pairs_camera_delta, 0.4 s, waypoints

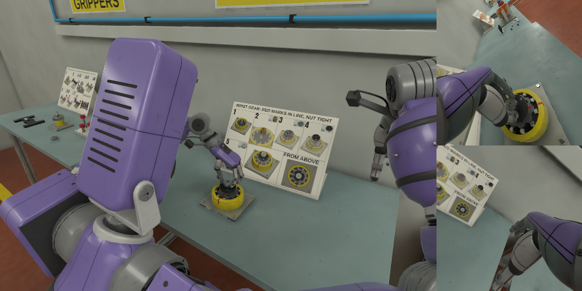R 349 37 541, 2 88 47, 59 -39 71, 96, tips 15 -12 123, 21 106 124, 4 106 125, -13 107 122. L 32 124 857, 1 88 47, -92 -18 36, 22, tips 15 -28 124, 24 -65 125, 6 -65 124, -10 -43 56. Base. Camera 1463, -2 -88 -47

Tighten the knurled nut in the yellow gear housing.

R: position x=+1 y=+0 z=+0 rotation rx=+0.0 ry=+0.0 rz=+0.0 thumb thumb_x=+0 thumb_y=+0 thumb_z=+0 | L: position x=+2 y=+0 z=-1 rotation rx=+0.3 ry=+34.0 rz=+17.9 grip=-14 thumb thumb_x=+0 thumb_y=+0 thumb_z=+0 index index_x=+0 index_y=+0 index_z=+0 middle middle_x=+0 middle_y=+1 middle_z=+0 ring ring_x=+0 ring_y=+0 ring_z=+0 | base forward=+0 left=+0 turn_left=+0.0
